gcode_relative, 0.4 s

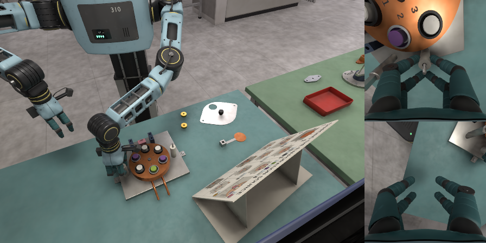R 424 -196 1029, 0 0 -100, 74 67 0, 38, tips 18 -27 131, 19 27 131, -19 28 131, -19 -27 131. L 545 -9 915, -2 -6 -100, 100 -1 -2, 16, tips 18 15 131, 19 -17 131, -19 -7 128, -19 7 128. Base. Camera 955 197 1555, -69 5 -72, 11 99 -3

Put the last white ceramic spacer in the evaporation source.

T1 G91 G1 X0.0 Y0.0 Z0.0 A0.0 B0.0 C0.0 S38.7
T2 G91 G1 X-5.8 Y8.8 Z36.8 A0.0 B0.0 C0.2 S46.0
T2 M100 (thumb) 0.0 16.8 0.4
T2 M100 (index) 0.0 -17.1 0.8
T2 M100 (middle) 0.0 -20.7 2.9
T2 M100 (ring) 0.0 20.2 2.9
